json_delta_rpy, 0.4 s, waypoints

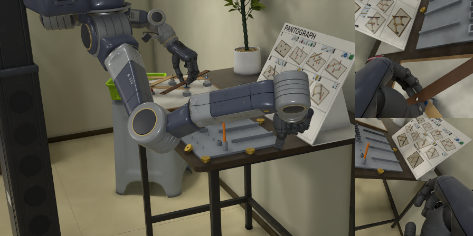R 360 -522 134, 6 30 -95, 70 67 26, 16, tips 18 25 107, 17 68 108, 6 43 74, -10 40 66, -22 39 60. L 517 268 73, 4 -3 -100, -50 86 -4, 14, tips 15 -32 125, 24 -61 126, 7 -61 125, -10 -43 56, -22 -41 51. Base. Camera -366 -1539 629, 40 86 -33, 90 -44 -6

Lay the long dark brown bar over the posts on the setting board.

{"right": {"position": {"x": 0.0, "y": -0.1, "z": -0.1}, "grip": 0.17, "thumb": {"thumb_x": -0.1, "thumb_y": -0.1, "thumb_z": 0.0}, "index": {"index_x": 0.0, "index_y": 0.0, "index_z": -0.1}, "middle": {"middle_x": 0.0, "middle_y": 0.0, "middle_z": 0.1}, "ring": {"ring_x": 0.0, "ring_y": -0.1, "ring_z": -0.7}, "little": {"little_x": 0.5, "little_y": 0.7, "little_z": -0.4}}, "left": {"position": {"x": 0.7, "y": 0.0, "z": -1.8}, "rotation": {"roll": -0.8, "pitch": 0.8, "yaw": -1.3}, "grip": 0.00, "thumb": {"thumb_x": 3.3, "thumb_y": -29.0, "thumb_z": -11.2}, "index": {"index_x": -2.7, "index_y": 16.2, "index_z": -6.0}, "middle": {"middle_x": -1.5, "middle_y": 12.5, "middle_z": -6.0}, "ring": {"ring_x": -0.1, "ring_y": 0.6, "ring_z": 0.1}, "little": {"little_x": 0.5, "little_y": 0.4, "little_z": 0.9}}}
